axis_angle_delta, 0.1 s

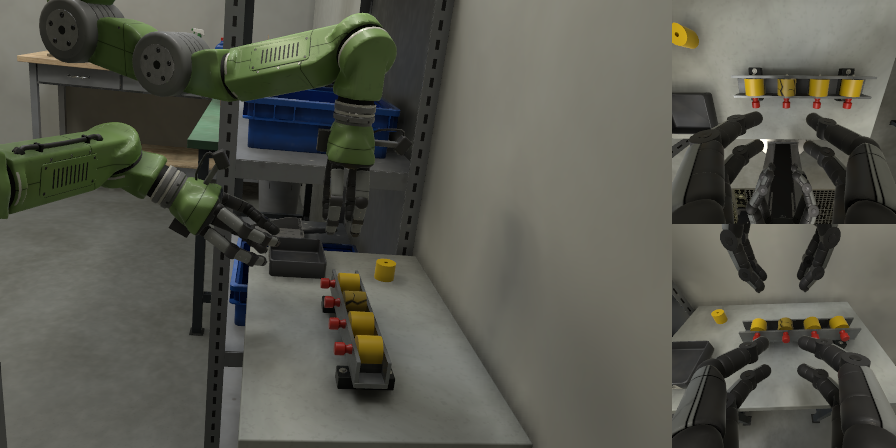R 393 1 143, 88 0 -47, 0 -100 0, 31, tips 18 -24 147, 18 23 146, -18 23 146, -18 -24 147. L 507 3 191, 0 0 -100, 0 -100 0, 48, tips 18 32 147, 18 -32 147, -18 -32 147, -18 32 147. Base. Camera 385 -844 472, 13 94 -32, 99 -10 11

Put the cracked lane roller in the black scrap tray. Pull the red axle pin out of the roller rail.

right position: -0.1 0.1 0.0; gripper: 3.1; thumb: 0.0 0.0 -0.1; index: 0.0 0.0 0.0; middle: 0.0 0.0 0.0; ring: 0.0 -0.1 0.0
left position: -0.1 0.1 0.0; rotation: -0.34 -0.93 -0.09 0.2; gripper: 4.8; thumb: 0.0 0.1 0.0; index: 0.0 0.0 0.0; middle: 0.0 0.0 0.0; ring: 0.0 0.0 0.0
base: 0.0 0.0 0.0
